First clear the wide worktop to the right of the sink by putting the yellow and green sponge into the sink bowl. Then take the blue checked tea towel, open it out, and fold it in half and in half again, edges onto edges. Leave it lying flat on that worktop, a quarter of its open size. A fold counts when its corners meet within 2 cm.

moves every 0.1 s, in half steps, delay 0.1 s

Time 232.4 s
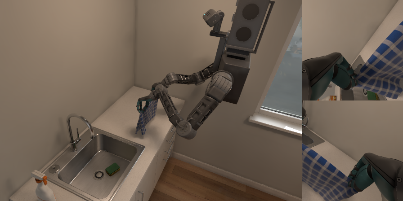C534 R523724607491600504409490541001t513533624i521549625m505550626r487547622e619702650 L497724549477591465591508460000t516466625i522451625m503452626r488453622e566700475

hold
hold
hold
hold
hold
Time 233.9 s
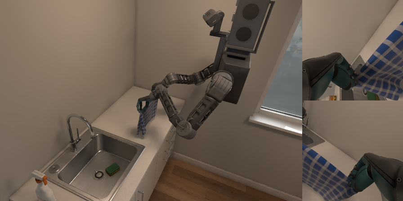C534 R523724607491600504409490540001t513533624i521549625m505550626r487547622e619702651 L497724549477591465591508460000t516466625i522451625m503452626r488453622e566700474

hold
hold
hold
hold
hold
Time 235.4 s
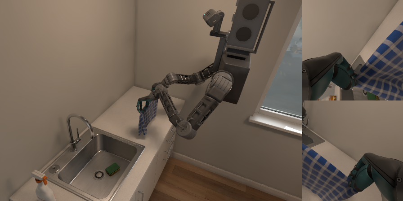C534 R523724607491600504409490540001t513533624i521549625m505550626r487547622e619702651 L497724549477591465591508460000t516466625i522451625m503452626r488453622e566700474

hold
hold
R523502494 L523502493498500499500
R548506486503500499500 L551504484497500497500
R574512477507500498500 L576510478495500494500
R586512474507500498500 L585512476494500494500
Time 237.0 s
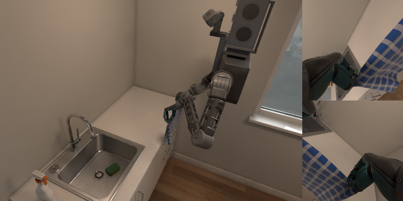C534 R574735592495599515409489540001t513533624i521549625m505550626r487547622e644712652 L549735534487589456591493460000t516466625i522451625m503452626r488453622e587700456

R519590493500500494500 L522592490501500504500
R514592494499500491500e519504500 L517592493
R495584503497500491500e504502499 L497586501501500503500
R472572514498500493500e494500500 L474576511503500503500
R451554522497500495500e483496501 L452554521
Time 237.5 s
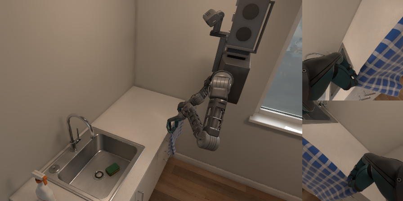C534 R580758590502599514409496540001t513533624i521549625m505550626r487547622e650714651 L554757532486589456592495460000t516466625i522451625m503452626r488453622e593700454

R435536528497500495500e472494502 L438536525501502503500
R427526534e466494502 L428526530
R427524534499500497500e466492502 L428526530
R429522532497500497500e465492498 L428524530502500501500
R427520534497500497500e463490497 L428522530
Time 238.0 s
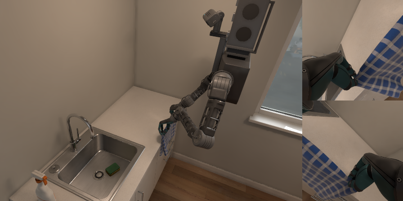C534 R562769597506599513409500540001t513533624i521549625m505550626r487547622e641712650 L537769540484589457591497459000t516466625i522451625m503452626r488453622e587706465

R427520534e461490496 L428520530
R425516533498500499500 L425516531503500499500
R424514535496500499500 L425514531503500497500
R424512535496500499500 L425514531503500497500
R426512536496500501500 L425514531503500497500
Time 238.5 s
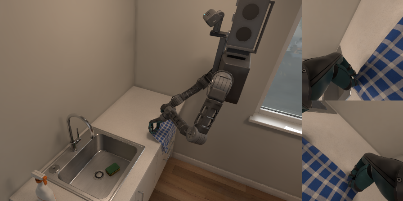C534 R544774606508599511409503540001t513533624i521549625m505550626r487547622e631710648 L519774548485590458591496460000t516466625i522451625m503452626r488453622e580709477

R425512533496500501500 L425512531503500497500
R426512536e451480489 L425512533503500497500e460496548
R426512536496500499500 L425512531505500497500
R427510534496500501500 L428512530508500496500
R432512531496500501500 L433512527511500493500
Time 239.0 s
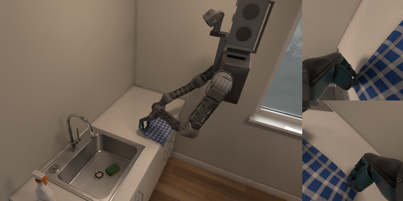C534 R525778614509599508409506540001t513533624i521549625m505550626r487547622e619705644 L500778557488591461591495460000t516466625i522451625m503452626r488453622e571709490

R436510530494500500500 L435510526511500493500
R436510530 L435510526513500493500
R436510530496502501500 L435512526513500492500
R437510527494502500500 L438510523513500492500
R449508522e447460469 L448506519510498495500
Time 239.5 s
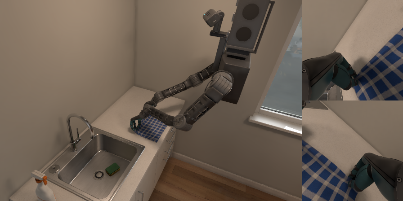C534 R509781621510599504409508540001t513533624i521549625m505550626r487547622e606698635 L483781564496595470591491460000t516466625i522451625m503452626r488453622e562705503

R463504518497500501500e455462476 L464506516508498496500
R479502512e475476486 L481504509
hold
R498500499
hold
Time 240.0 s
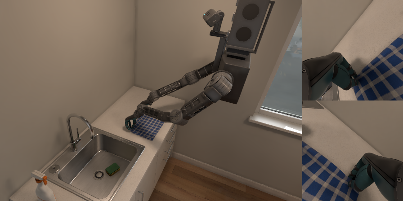C534 R502783624510599502409509540001t513533624i521549625m505550626r487547622e600693632 L477782566498597474591491460000t516466625i522451625m503452626r488453622e560703508

hold
L500500500
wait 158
Rt504524491i498486494m499493496r500502500 Lt502475490i497514494m501507496r500498500
R500498500t503510496i500501499m499505499r500511501 Lt500489496i498500499m500495499r499489501
Rt502492500i500518501m499522502r499522501 L500498500t499508499i499482501m501483500r499479501
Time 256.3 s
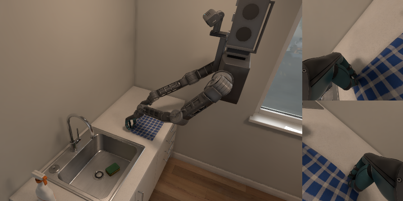C534 R502782624510599502409508540001t514533624i523548625m504550626r487549622e600693632 L477782566498597474591491460000t516466625i522451625m503451626r488451622e560703508

R500494500t501484501i499524501m500525501r500522501e498494514 L500494500t499516500i499475500m500472501r500477500
R500476500t500481501i499521500m500518499r501513499 L500476500t500519500i499476498m501479499r501486499
R499452502t500489500i499513499m500508498r501509498 L499454502502502501500t500511501i500487499r501491499
R500434500r501506499 L503440497502504501500t500503500i500496500m500498499
R501426498 L511438491501510498500
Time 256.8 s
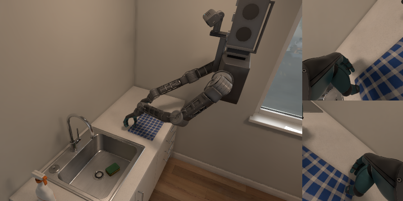C534 R502775624510600502409508541043t515517624i521575625m504576625r487574622e601692638 L477776566497597475591492459043t515482624i521424625m504424625r488426621e560703505

R503444499499500502500 L519456487501520496500i500501500e496492446
R502470501501500503500t500501500 L521478486504530495500
R503486499503500503500 L526494483506536494500
R501484498503498503500 L529498482506536494500
R502484501503500503500 L529500480506536495500
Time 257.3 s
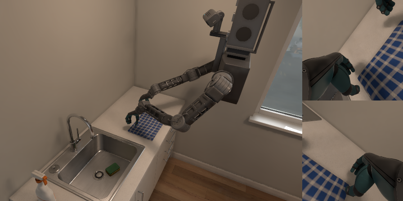C534 R502764624507600503409505540044t515518624i521576625m504576625r488577622e604692646 L482768563495598479578490438042t515482624i521425625m504424625r488425621e560702491

R502484501503500505500 L531500480506536495500
R501486498 L532500479506536495500
R501486498503500503500 L532500479504536493500
R500484500503500503500 L530500478504536493500
R502484501503500505500 L529500480506536495500
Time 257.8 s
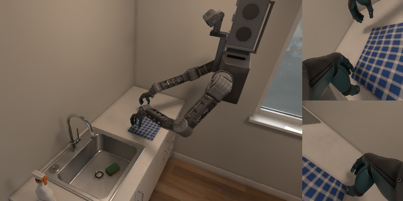C534 R502760624503600506408501540044t515518624i521576625m504576625r488577622e605692648 L492767557494599485550490414042t515482624i521425625m504424625r488425621e561697475

R503484499503500505500 L531502480506536495500
R501484498503500503500 L531502480506538494500
R501484498503500503500 L531500480504538493500
R502484501503500505500 L532500479504536495500
R503486499e503494511 L532500479504536495500
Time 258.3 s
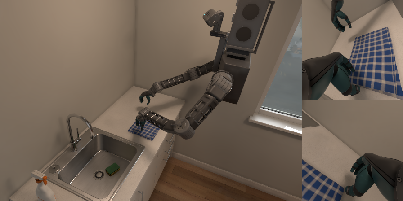C534 R503755624499600508409496540044t515518624i521576625m504576625r488577622e607692651 L501768552494599492517493402042t515482624i521425625m504424625r488425621e561692468

R500484500501500503500 L530502478504536493500
R498482499503500505500 L529500480506536494500
R503486499503500505500 L531500480506536495500
R505486497503500503500 L531500480506536495500
R502484501503500503500 L529502482504536495500
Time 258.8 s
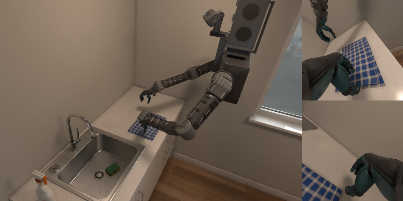C534 R503751624496599510409492540044t515518624i521576625m504576625r488577622e607691653 L508768547497600498487497401042t515482624i521425625m504424625r488425621e562691465

R500486500 L524502484504530495500
R500492500501500503500 L518500489503522497500
L511500493
hold
hold
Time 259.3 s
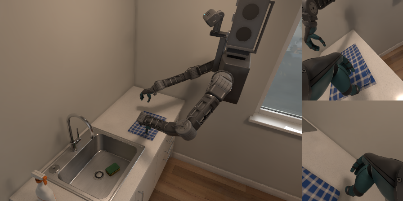C534 R503749624494599512409489540044t515518624i521576625m504576625r488577622e608691654 L513768544499600501468501405042t515482624i521425625m504424625r488425621e562690464

hold
hold
hold
R498498499
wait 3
L504520495503504497500t500495500i500505500m500505500r500505500
L507538490508506494500
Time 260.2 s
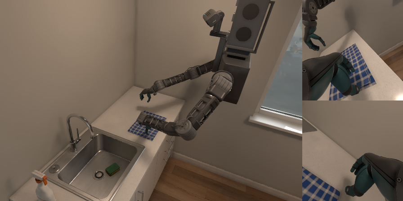C534 R503749624494599512409490540044t515518624i521576625m504576625r488577622e608691653 L513768544499600501468501405042t515482624i521425625m504424625r488425621e562690464

L510550487510508495500i500505500m500505500
L508552488509506497500t500498500i500502500m500501500r500502500
L507546492505504497500t501490498i500506499m500503499
L506534495t500498500i500502500m500501500
L503522499t500493499i500505499m500503500
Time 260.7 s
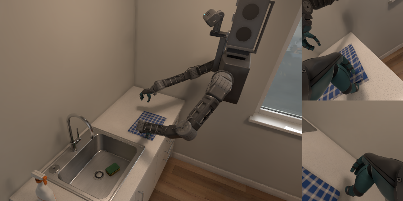C534 R503749624494599512409490540044t515518624i521576625m504576625r488577622e608691653 L515780542504600508463509408029t515475624i521432625m504430625r488430621e564696468

L502516501t499504501i500497500m500499500
L500510500m500499500
Li500496501
hold
hold
